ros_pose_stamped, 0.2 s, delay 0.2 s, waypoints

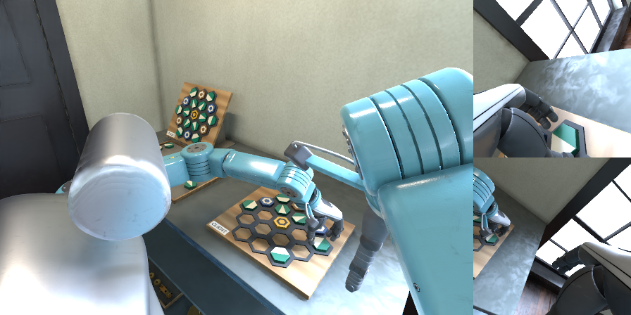R 482 -297 296, 0 0 -100, 100 0 0, 96, tips 15 -12 123, 21 106 124, 4 106 125. L 681 -99 52, 0 0 -100, -97 26 0, 48, tips 15 -16 124, 21 -79 126, 4 -79 125. Base. Camera 199 -374 550, 51 73 -46, 83 -56 3
right_pose: {position: {x: 0.4816, y: -0.2973, z: 0.2955}, orientation: {x: 0.707, y: 0.707, z: 0.000, w: 0.000}}
right_gripper: {position: 0.0960}
right_thumb: {thumb_x: 0.0151, thumb_y: -0.0119, thumb_z: 0.1231}
right_index: {index_x: 0.0212, index_y: 0.1056, index_z: 0.1243}
right_middle: {middle_x: 0.0041, middle_y: 0.1062, middle_z: 0.1253}
left_pose: {position: {x: 0.6805, y: -0.0994, z: 0.0523}, orientation: {x: 0.607, y: -0.794, z: 0.001, w: 0.001}}
left_gripper: {position: 0.0481}
left_thumb: {thumb_x: 0.0153, thumb_y: -0.0157, thumb_z: 0.1243}
left_index: {index_x: 0.0215, index_y: -0.0790, index_z: 0.1255}
left_middle: {middle_x: 0.0041, middle_y: -0.0786, middle_z: 0.1253}
base: {forward: 0.0000, left: 0.0000, turn_left: 0.000}

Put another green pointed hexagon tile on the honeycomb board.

right_pose: {position: {x: 0.4816, y: -0.2973, z: 0.2956}, orientation: {x: 0.707, y: 0.707, z: 0.000, w: 0.000}}
left_pose: {position: {x: 0.6662, y: -0.0470, z: 0.0642}, orientation: {x: 0.604, y: -0.797, z: 0.001, w: 0.001}}
left_gripper: {position: 0.0475}
left_thumb: {thumb_x: 0.0154, thumb_y: -0.0154, thumb_z: 0.1243}
left_index: {index_x: 0.0214, index_y: -0.0787, index_z: 0.1255}
left_middle: {middle_x: 0.0041, middle_y: -0.0782, middle_z: 0.1253}
base: {forward: -0.0003, left: 0.0004, turn_left: 0.000}
